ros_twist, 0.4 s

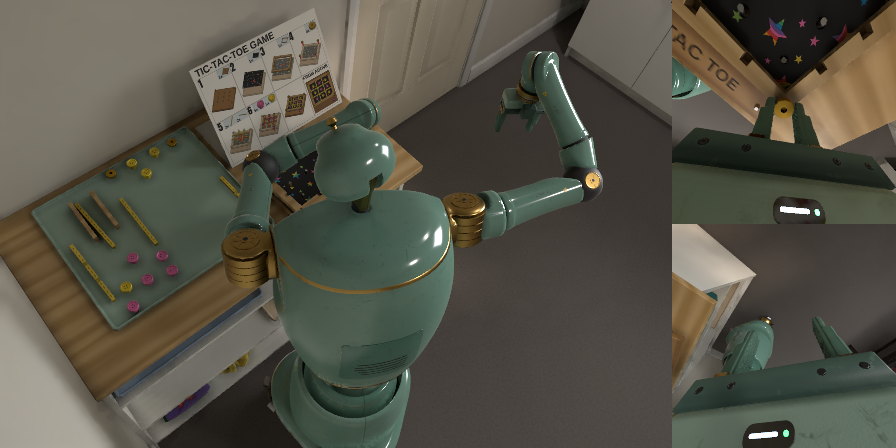R 405 -510 203, 0 0 -100, -17 -99 0, 75. L 463 -100 63, 1 0 -100, 91 -40 1, 25. Base. Camera -499 257 1386, 50 -17 -85, -23 -97 5

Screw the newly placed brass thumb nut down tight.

right_twist: {linear: {x: 0.000, y: 0.000, z: 0.000}, angular: {x: 0.00, y: 0.00, z: 0.00}}
right_gripper: {position: 0.075}
left_twist: {linear: {x: 0.000, y: 0.000, z: 0.000}, angular: {x: 0.00, y: 0.00, z: -0.12}}
left_gripper: {position: 0.022}
cmd_vel: {linear: {x: 0.000, y: 0.000}, angular: {z: 0.000}}
